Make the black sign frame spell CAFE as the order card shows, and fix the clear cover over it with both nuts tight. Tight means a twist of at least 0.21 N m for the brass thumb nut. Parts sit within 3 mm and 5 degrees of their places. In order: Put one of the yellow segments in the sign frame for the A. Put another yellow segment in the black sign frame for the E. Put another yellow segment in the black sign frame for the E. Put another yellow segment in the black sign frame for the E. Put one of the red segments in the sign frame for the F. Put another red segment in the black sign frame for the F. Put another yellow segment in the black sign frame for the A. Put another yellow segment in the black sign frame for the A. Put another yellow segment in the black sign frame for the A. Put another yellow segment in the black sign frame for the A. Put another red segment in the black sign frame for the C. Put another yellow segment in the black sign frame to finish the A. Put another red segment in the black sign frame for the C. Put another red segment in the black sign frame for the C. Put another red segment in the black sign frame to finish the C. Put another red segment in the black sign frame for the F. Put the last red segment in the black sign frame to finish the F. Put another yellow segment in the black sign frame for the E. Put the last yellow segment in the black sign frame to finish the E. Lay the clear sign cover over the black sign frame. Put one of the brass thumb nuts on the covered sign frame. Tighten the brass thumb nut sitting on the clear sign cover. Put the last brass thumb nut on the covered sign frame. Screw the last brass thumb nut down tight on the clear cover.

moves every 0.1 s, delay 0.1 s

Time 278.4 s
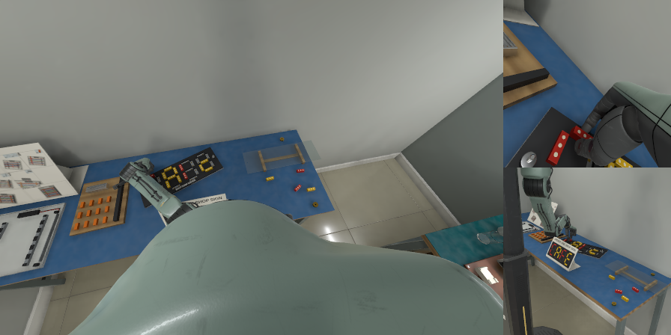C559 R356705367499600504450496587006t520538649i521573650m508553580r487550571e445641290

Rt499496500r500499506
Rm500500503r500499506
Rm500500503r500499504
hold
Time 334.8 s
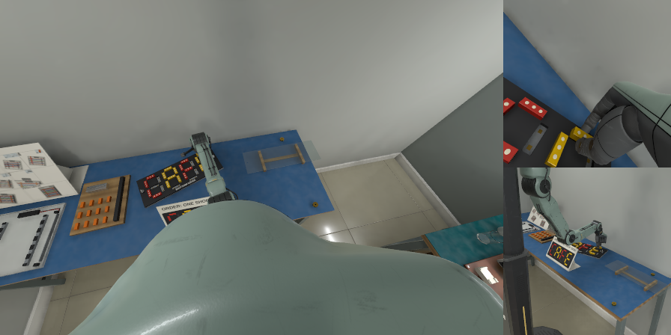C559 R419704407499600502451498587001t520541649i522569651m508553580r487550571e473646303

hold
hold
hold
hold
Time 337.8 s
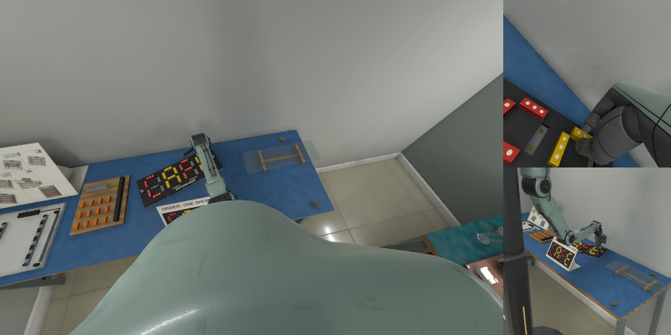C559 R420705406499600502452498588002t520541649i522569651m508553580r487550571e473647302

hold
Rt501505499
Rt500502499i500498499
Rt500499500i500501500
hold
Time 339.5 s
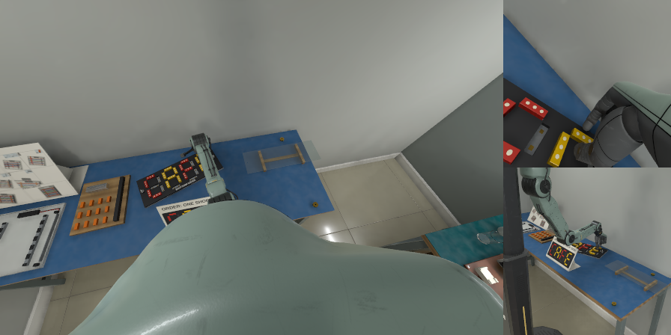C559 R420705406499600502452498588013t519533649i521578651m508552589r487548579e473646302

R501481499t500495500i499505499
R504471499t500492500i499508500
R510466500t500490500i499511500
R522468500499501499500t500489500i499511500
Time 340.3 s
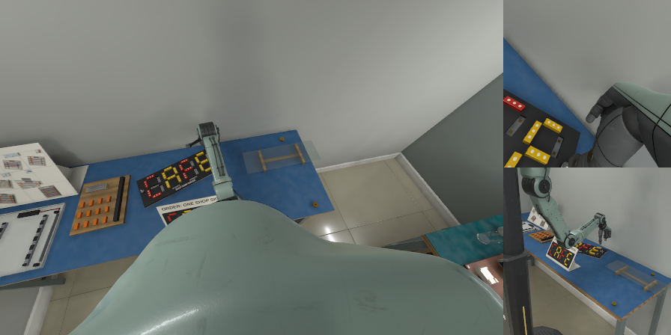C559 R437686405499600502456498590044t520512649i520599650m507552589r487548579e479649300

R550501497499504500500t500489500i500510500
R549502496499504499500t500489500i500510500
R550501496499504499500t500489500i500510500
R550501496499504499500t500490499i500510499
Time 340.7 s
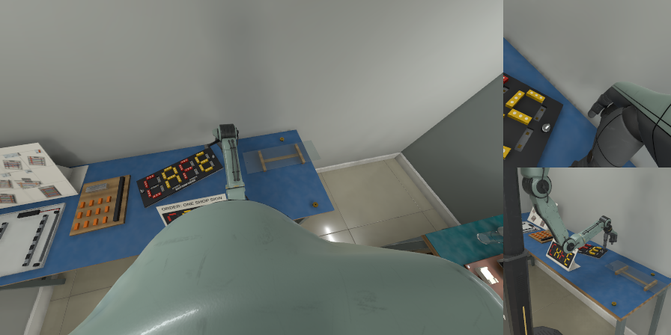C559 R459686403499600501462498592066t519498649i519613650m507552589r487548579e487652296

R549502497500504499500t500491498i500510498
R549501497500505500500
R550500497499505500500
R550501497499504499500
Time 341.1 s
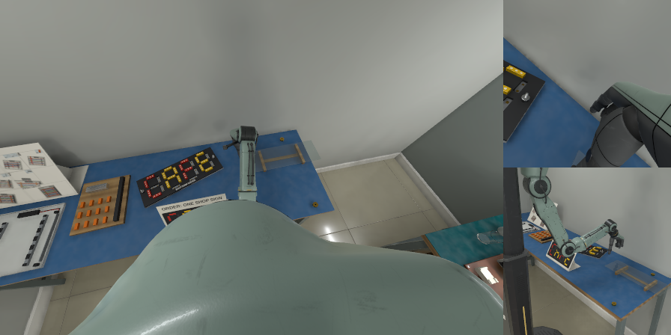C559 R481686402499600501468498595082t519488647i519625648m507552589r487548579e495654292

R549502497499504499500
R550502497499504499500
R550501497500504499500
R549501497500505500500
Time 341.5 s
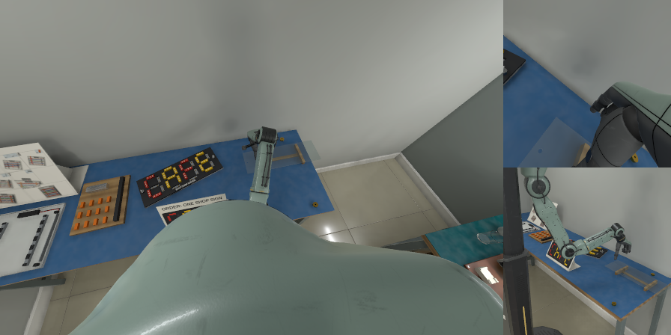C559 R504687400500600500474500597083t519487647i519625648m507552589r487548579e501654291

R549501497500505500500
R549501498500503499500
R547502498500502499500
R542504498
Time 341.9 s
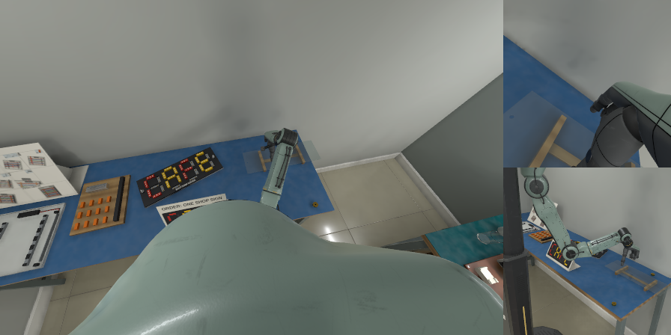C559 R526687399499600501480499598083t519487647i519625648m507552589r487548579e509653292

R536506497
R527509498
R519513498
R509514499
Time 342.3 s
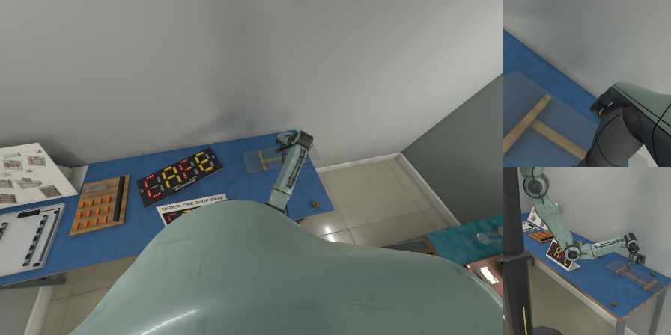C559 R540691398499600501480499598083t519487647i519625648m507552589r487548579e515652294

R502511500
R499507500
hold
hold
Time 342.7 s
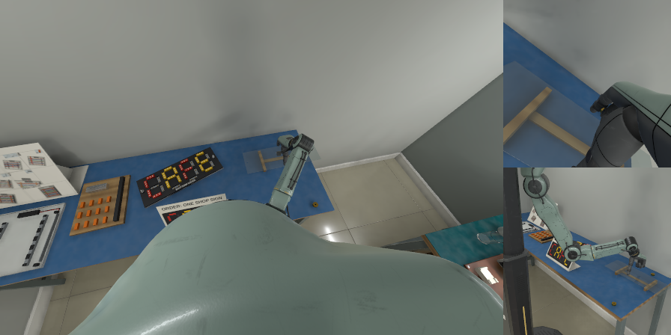C559 R542695398500600501480499598083t519487647i519625648m507552589r487548579e515652293

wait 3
Rt500499500i501502499m500501501
Rt500491497i502511496m500503512r499500507
Rt500481490i504520488m498531538r498511531
Rt502475483i506524483m497571541r496554553
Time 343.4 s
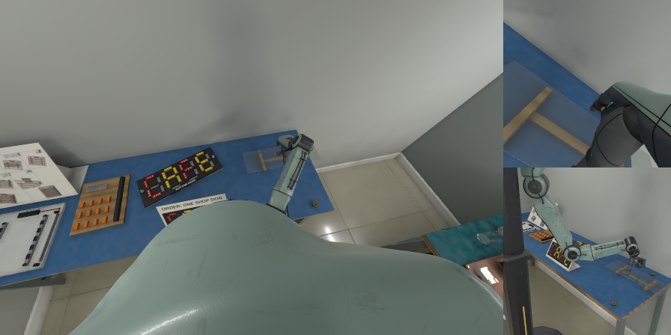C559 R542695398500600501480499598093t519481646i521632646m507554598r486548585e515652293

Rt503480484i506519482m498591522r499598536
Rt499488488r499585511
Rt497495494r499552488
Rt498498497m501513494r500520490
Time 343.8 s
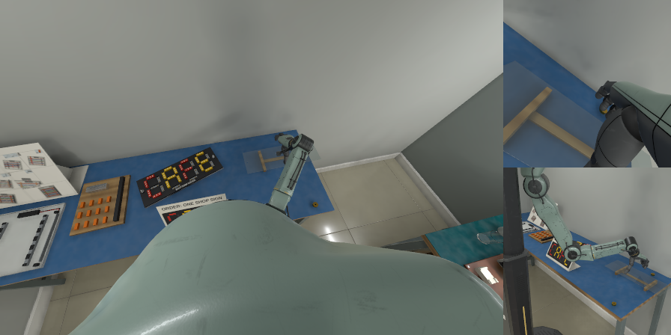C559 R542695398500600501480499598115t521458628i527653627m505643633r484636632e515652293

hold
R500503501498500500500
R499508503496500499500
R498514505494499498500
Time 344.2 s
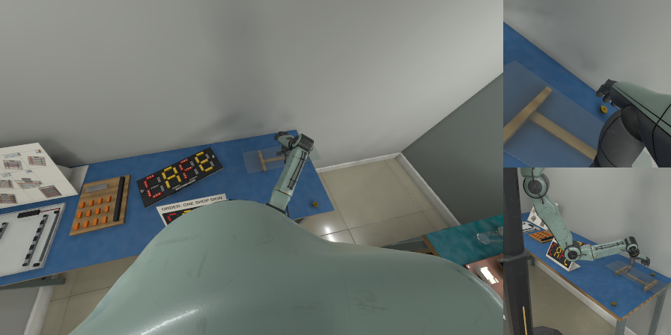C559 R542696398500600498480502598115t520456626i527655626m506655627r484656623e516651295

R497518506491498498500
R497519505492499498500
R498517502
R499513499500500500500
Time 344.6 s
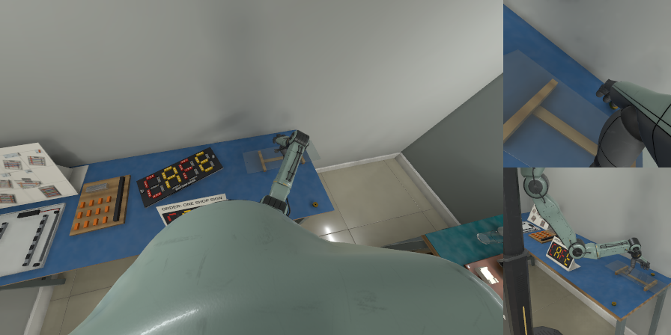C559 R541704400503599487479513597115t520456626i527655626m506655627r484656622e516648300

R500509498
R501506498
R500504498
R500503499
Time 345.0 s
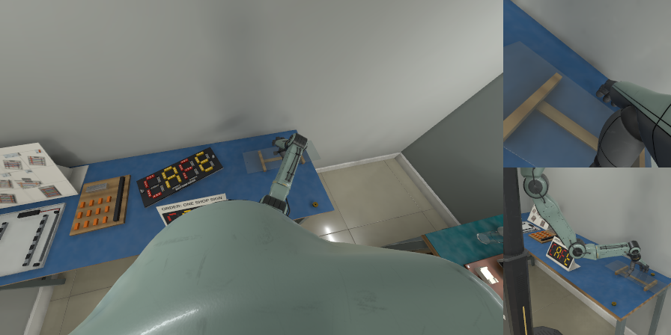C559 R541708399503599488479513597115t520456626i527655626m506655627r484656622e516648300

hold
hold
hold
R502500497
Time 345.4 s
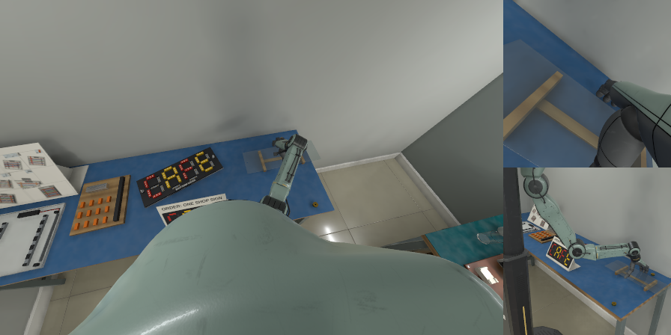C559 R541709399503599488479513597115t520456626i527655626m506655627r484656622e516648299

R504500495
R504500496
R504499498
R502500499
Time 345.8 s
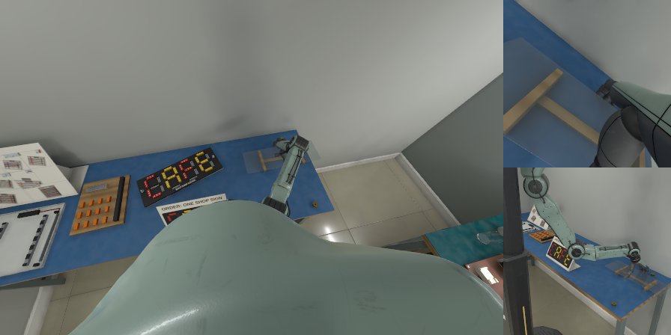C559 R543709397503599488479513597115t520456626i527655626m506655627r484656622e517649298

hold
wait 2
Rt492509508
Rt493518514
Rt493515512
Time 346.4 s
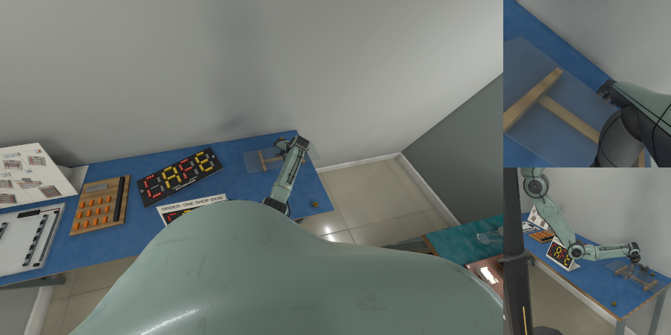C559 R543709397503599488479513597115t515461630i528655626m506655627r484656622e517649298

Rt494515509
Rt492516507
Rt492516506
Rt493513504
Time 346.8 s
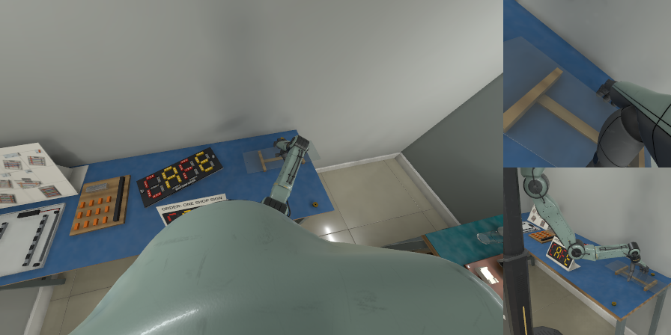C559 R543709397503599488479513597115t506482644i528655626m506655627r484656622e517649298

Rt496510502
Rt496508500
Rt496505500
Rt496503500
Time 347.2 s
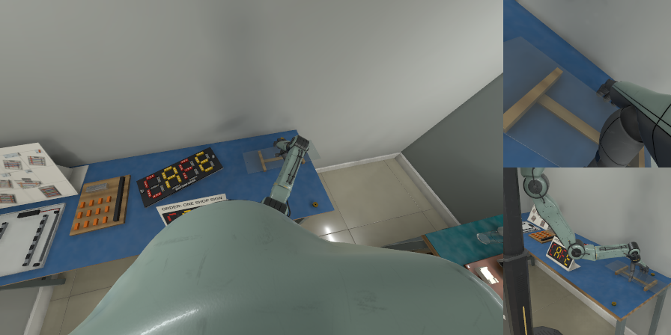C559 R543709397503599487479513597115t500489644i528656625m506656626r484657622e517649298

hold
Rt499503501
Rt502503502m499499501
hold
hold
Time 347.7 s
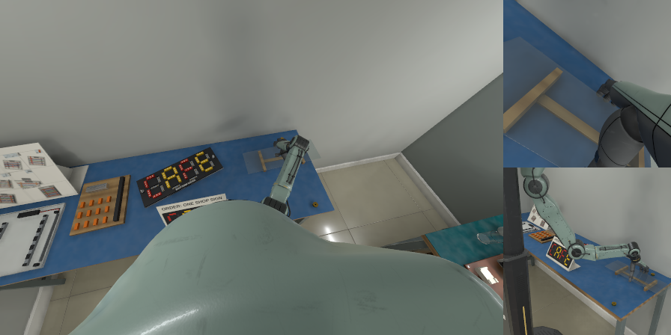C559 R543709397503599487479513597115t500489645i528656625m505656626r484657622e517649298

hold
Rt499503501
Rt500504501
hold
Rt501504501
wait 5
Rt493505500r497497505
Rt493503500
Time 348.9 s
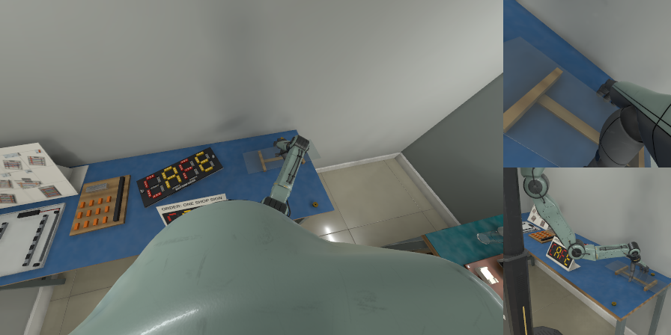C559 R543709397503599487479513597115t500489644i528656625m505656627r484657622e517649298

Rr495497505
Rt499502500r496497505
hold
Rt496503499r501497504
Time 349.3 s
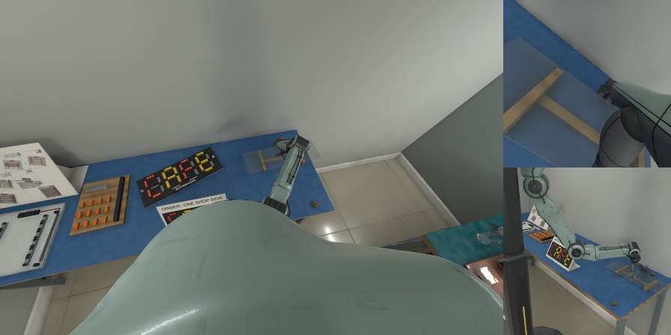C559 R543709397503599488479513597115t496488643i527655625m504656627r479656627e517649298

Rr504497504
hold
hold
Rt499501500r500498501
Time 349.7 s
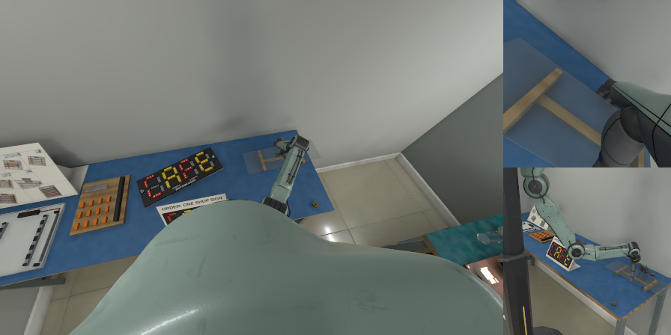C559 R543708397503599488479512597115t493488642i528655626m505656627r481657629e517649298

Rt501500500r499500500
Rt501499500m500500499r499500499
Rt501499499r499501499
Rr500501499
Rr500501498
Rt500497498m500500501r500502497
hold
Rr500501499
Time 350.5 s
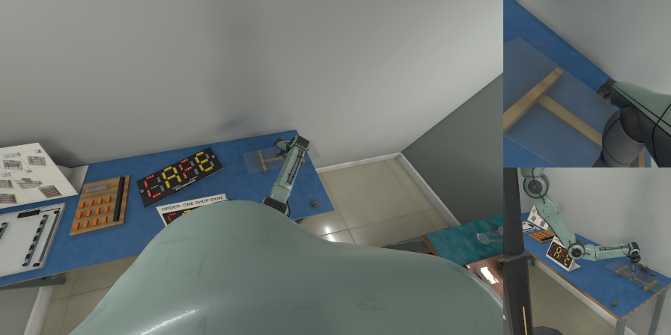C559 R543709397503599488479513597115t494485640i528655625m505657626r480659625e517649298

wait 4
R500500502502499500500
R500500505505499501500
R500500498499501500500t507491497r501498501
Rt511486496
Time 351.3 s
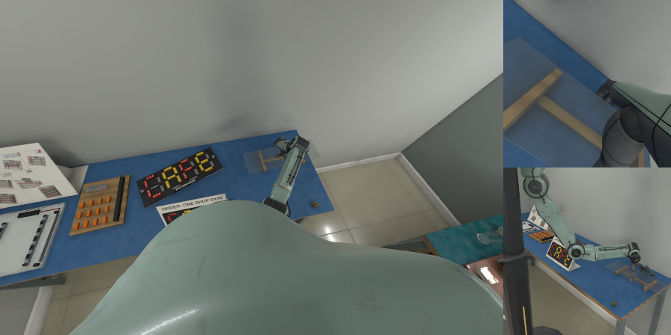C559 R543709398502600491478509597115t494483638i528655626m505656627r480660625e517649298

Rt512484494r502497500
hold
Rt503496497
hold
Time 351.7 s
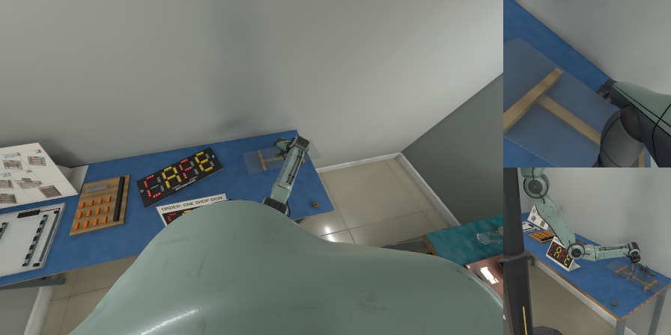C559 R543709397503599488479512597115t507467633i528655626m505656627r482657625e517649298

hold
Rt512499503m501495504r501495503
Rt512501504m501494505
Rm500494505
Rm500501499
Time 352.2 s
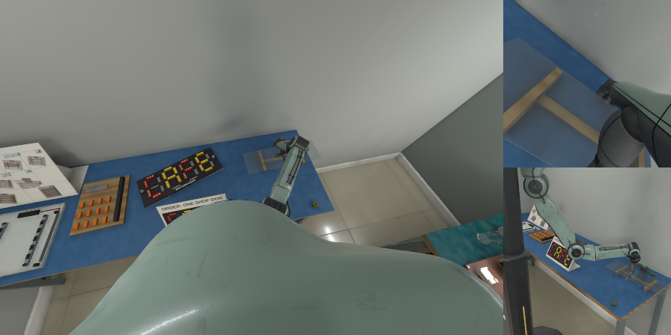C559 R543709397503599488479512597115t517466635i528655626m505653630r483654627e517649298

hold
Rt500501501
hold
hold
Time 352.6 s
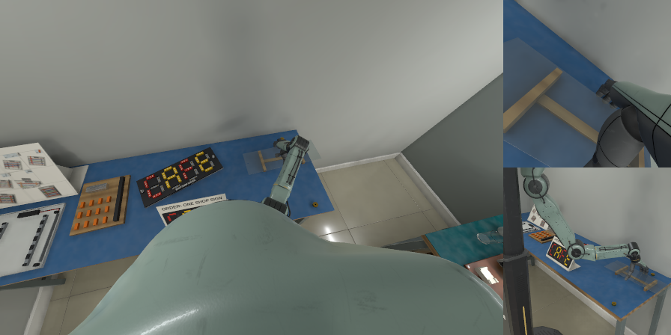C559 R543709397503599488479512597115t519468637i528655626m505654629r483653627e517649298

hold
Rt501500499i500498502m500498501r501497501
Rt501507503i499494504m500496502r501496502
Rt501516507i499490506m500493503r501496502
Rt500517508i499491505m500494502
Rt500513506i500493504r500497502
Rm500498501
